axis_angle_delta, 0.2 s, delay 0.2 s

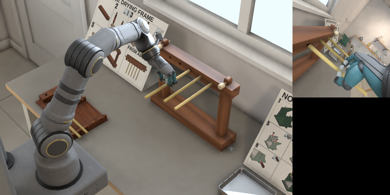R 498 -40 255, 8 -11 -99, -5 -99 10, 1, tips 15 28 90, 16 45 92, 6 38 54. Base. Camera -356 -891 1280, 49 56 -67, 74 -67 -2

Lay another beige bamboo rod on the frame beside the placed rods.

position: 0.3 0.0 -0.1; rotation: 0.69 -0.63 0.36 0.3; gripper: 0.0; thumb: 0.1 0.3 -0.1; index: 0.1 -0.4 -0.2; middle: 0.0 0.0 0.0
base: 0.0 0.0 0.0
